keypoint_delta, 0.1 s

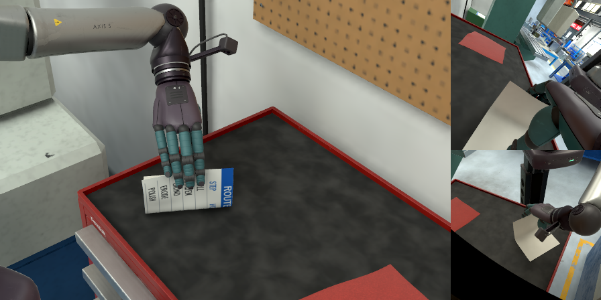R -45 635 800, 10 97 -21, 13 -22 -97, 96, tips 15 -11 123, 21 104 125, 4 105 125, -12 106 122, -28 104 103. Camera 720, 1 60 80, 100 -1 0

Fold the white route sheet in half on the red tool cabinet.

R496520528506504465504480481t500501501i500500501m500499500r500498500l500499501
